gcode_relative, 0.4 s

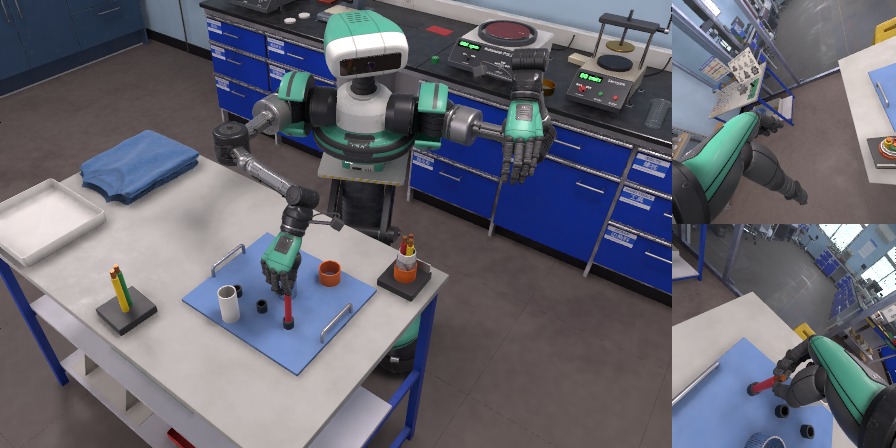R 664 -85 966, 4 -1 -100, 95 -30 4, 7, tips 15 32 124, 24 53 126, 7 55 126, -10 41 66, -22 40 59. L 460 380 1245, 0 0 -100, -100 0 0, 96, tips 15 12 123, 21 -106 124, 4 -106 125, -13 -107 122, -28 -104 102. Base. Camera 1548 201 1932, -75 -14 -64, -19 98 0

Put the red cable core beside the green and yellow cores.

T1 G91 G1 X-1.9 Y-3.7 Z29.2 A0.0 B0.0 C0.0 S0.0
T1 M100 (thumb) 1.0 9.9 -1.8
T1 M100 (index) -1.5 0.1 -1.9
T1 M100 (middle) -1.2 -5.2 -2.0
T1 M100 (ring) 0.0 0.0 -3.1
T1 M100 (little) 0.8 0.1 -2.7
